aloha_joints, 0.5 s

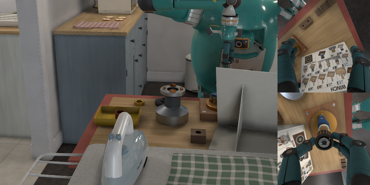R joints 112 69 -72 120 106 -91 -82, 408 -149 204, 0 0 -100, -93 36 0, 34, tips 0 -26 145, 12 25 146, -12 25 146. L joints 118 62 -64 95 -71 106 106, 479 151 303, 0 0 -100, 75 67 0, 126, tips 0 75 145, 12 -74 147, -12 -74 147. Torso joints 433. Camera 1777 -532 610, -93 4 -35, 4 100 0
[2.051, 1.075, -1.126, 1.664, -1.246, 1.852, 1.850, 1.00, 0.000, 0.075, 0.145, 0.012, -0.074, 0.147, -0.012, -0.074, 0.147, 1.959, 1.199, -1.259, 2.092, 1.854, -1.585, -1.432, 0.27, 0.000, -0.026, 0.145, 0.012, 0.025, 0.146, -0.012, 0.025, 0.146, 0.433]

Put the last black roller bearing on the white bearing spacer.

[2.051, 1.075, -1.126, 1.664, -1.246, 1.852, 1.850, 1.00, 0.000, 0.075, 0.145, 0.012, -0.074, 0.147, -0.012, -0.074, 0.147, 1.937, 1.196, -1.267, 2.102, 1.829, -1.568, -1.426, 0.15, 0.000, -0.013, 0.141, 0.012, 0.015, 0.143, -0.012, 0.015, 0.143, 0.433]
